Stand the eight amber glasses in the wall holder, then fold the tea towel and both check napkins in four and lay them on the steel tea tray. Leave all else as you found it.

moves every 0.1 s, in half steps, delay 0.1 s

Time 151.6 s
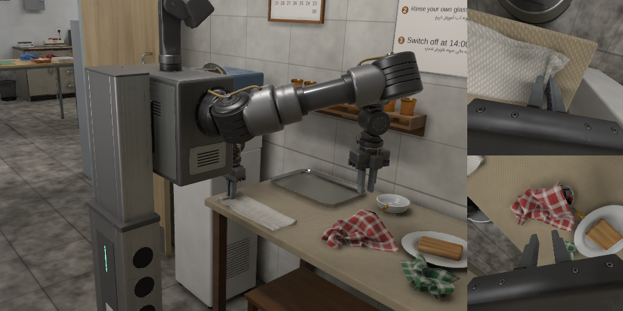C518 R602631570500600500594500533024e595538514 L502673651499600501436499577008e481568695

L500508498
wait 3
L505496495
L510490487
L515478480498500500500
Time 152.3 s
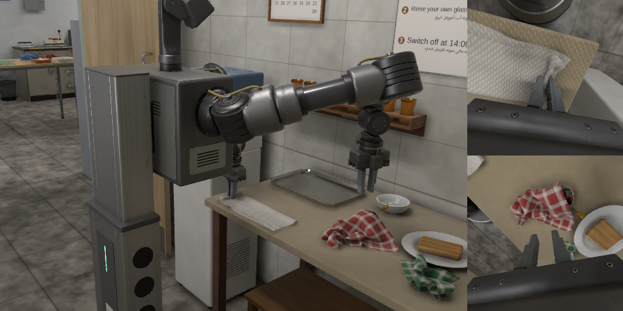C518 R602631570500600500594500533024e595538514 L503672650499600500437499577008e481567695

L520466474
L522458473
L522456471
L524456469498498498500
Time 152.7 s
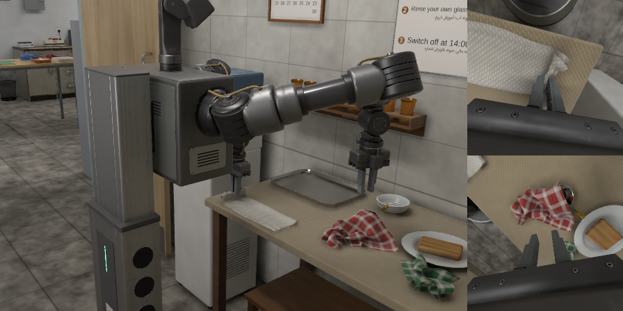C518 R602631570500600500594500533024e595537514 L507664644500600500436500577008e486562691

L527458467
L529460464500500500500
L532460460
L534460456
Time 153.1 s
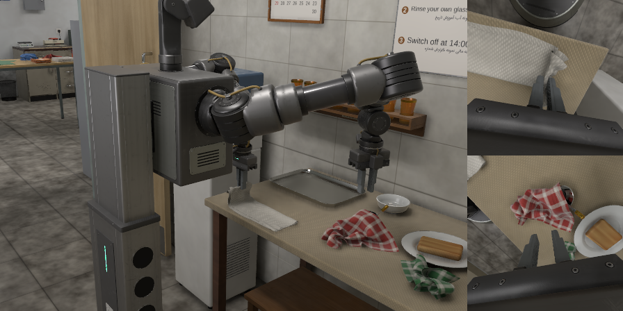C518 R602631570500600500594500533024e595537514 L513656637500600499436501577008e491555685

L534462456e532466456
L532466458
L529470462
R500500500 L522478473
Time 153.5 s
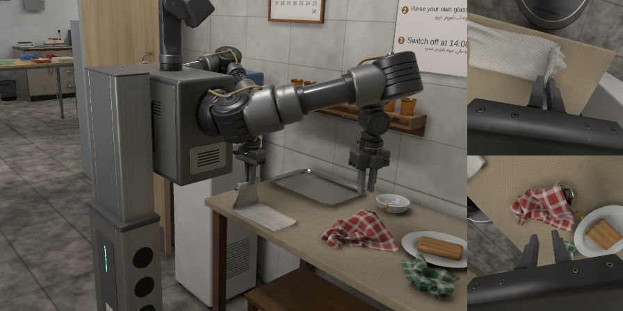C518 R602631570500600500594500533024e595537514 L520648628500600500436501577008e497549676

L515484480
L508492489
hold
hold
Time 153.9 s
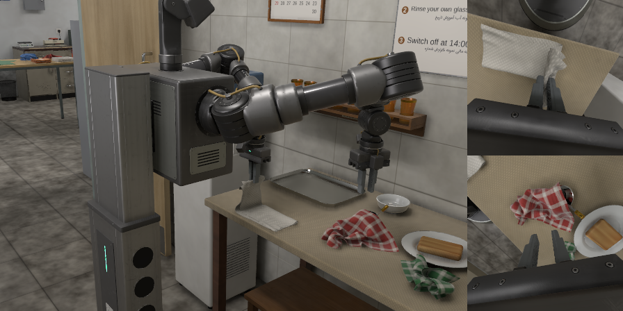C518 R602631570500600500594500533024e595537514 L522646625500600499436501577008e498548674

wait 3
L505504493
L512506485
L522512475
L527516467
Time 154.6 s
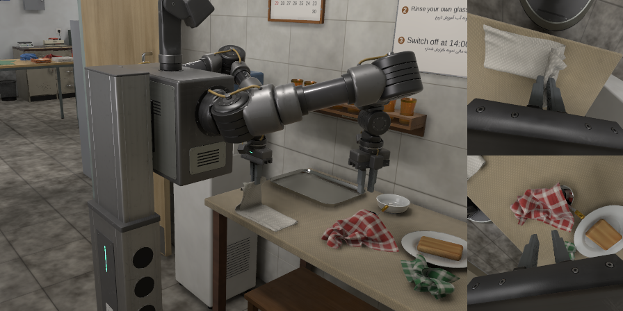C518 R602631570500600500594500533024e595537514 L523647623500600499436501577008e499549672

L532520460
L536524456
L536528456
L534532460
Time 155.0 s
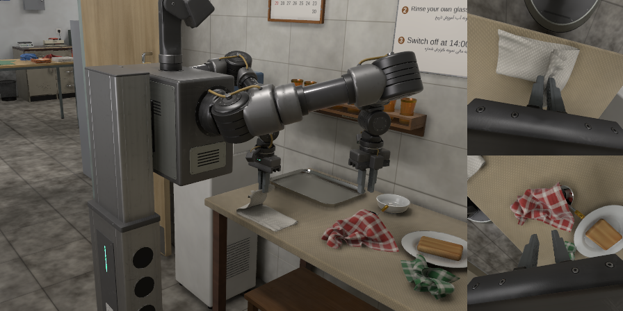C518 R602631570500600500594500533024e595537514 L530652615500600499436500577008e505553664

L529534464
L527536467500502498500
L524538469
L522540473
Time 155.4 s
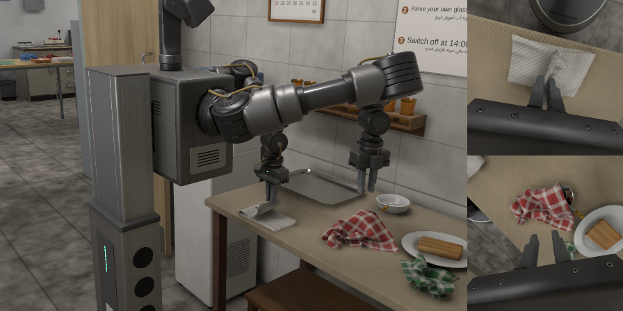C518 R602631570500600500594500533024e595537514 L536659607500600500437500577008e510559655

L520540474
L517536476
L513528480
L510520485
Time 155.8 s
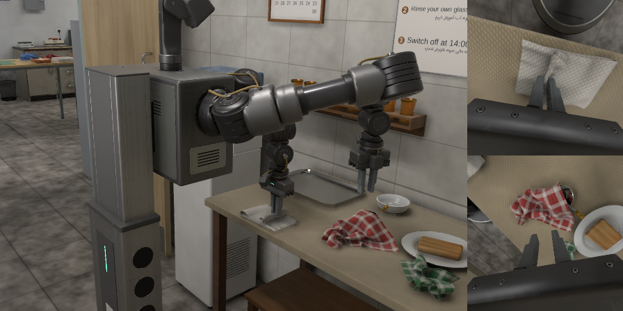C518 R602631570500600500594500533024e595537514 L540667602500600500437500577008e512566647

L505512495
hold
hold
L500498500
hold
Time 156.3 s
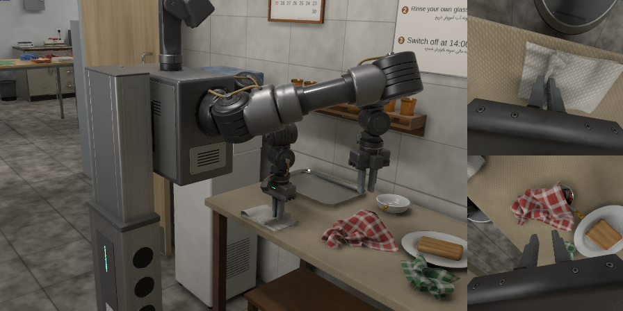C518 R602631570500600500594500533024e595537514 L541669600501600500437501577008e513569645

hold
L500500500500500500517
hold
hold
hold
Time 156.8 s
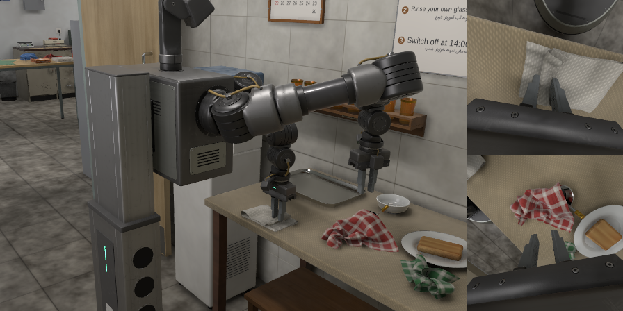C518 R602631570500600500594500533024e595537514 L541669600501600500437501577025e513569645

L498500500500500500523
hold
hold
hold
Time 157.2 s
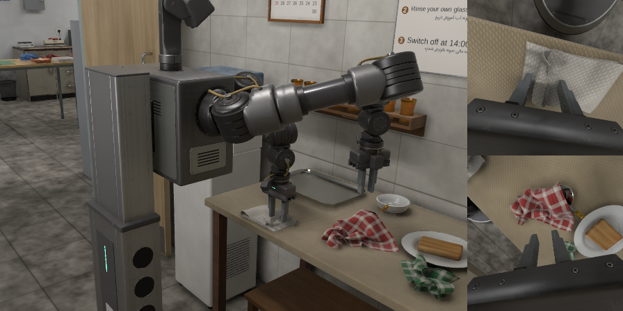C518 R602631570500600500594500533024e595537514 L541670600501600500437501577048e513569645

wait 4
L507500495498500498500e497508504
L513500490495498495500e499518506
L518500484493498495500e495520509
L521500481491500493500e494524511
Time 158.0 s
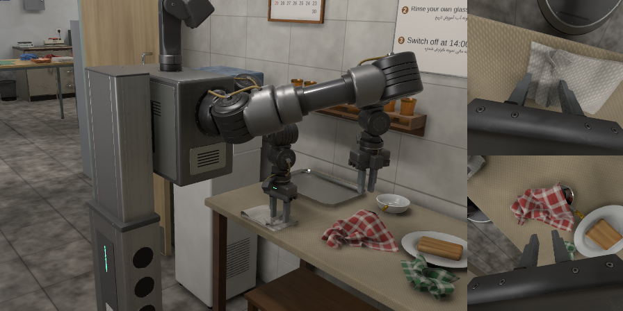C518 R602631570500600500594500533024e595537514 L543670598503600496436505577048e512572646

L523500477489500490500e497518508
L526500473487500490500
L528494471487500490500
L526494469489500490500
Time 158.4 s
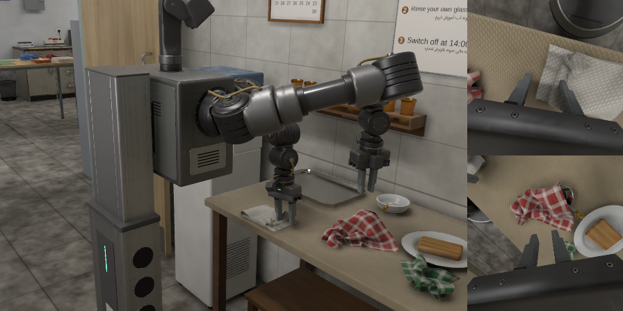C518 R602631570500600500594500533024e595538514 L549669593509599488437515576048e512574647

L522486475491500491500
L517476482493500493500
L504456497
L488444513
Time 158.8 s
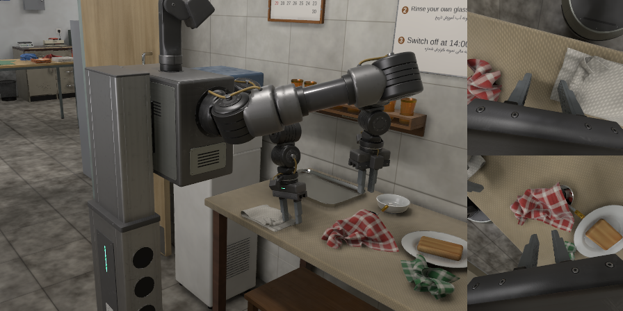C518 R602631570500600500594500533024e595538514 L552666589514598483438522575048e512574647

L466454540503500504500
L447472564509500509500
L433486576513500512500
L431494580513500512500
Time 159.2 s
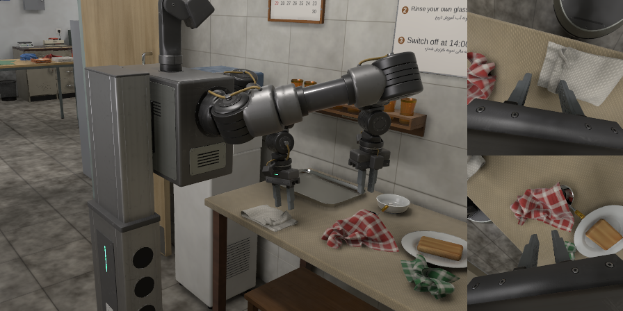C518 R602631570500600500594500533024e595538514 L544657599510599487437516576048e510567655

L433498578513500512500e478476547
L438498572513500510500e481464536
L448498560511500510500
L457498549509500507500
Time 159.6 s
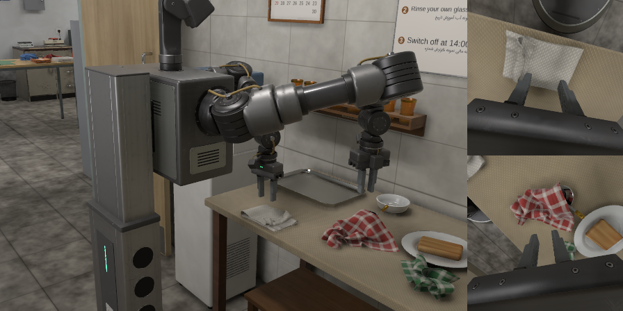C518 R602631570500600500594500533024e595537514 L531656614504600496436505577048e505562665

L469500536505500507500
L478498525503500504500
L488500513
L496500503
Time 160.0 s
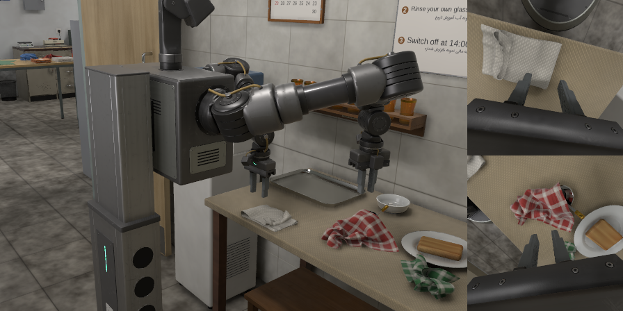C518 R602631570500600500594500533024e595537514 L525656621500600500436500577048e502559670

hold
hold
L502508500500500500503
L502520498502500500497
L503534496
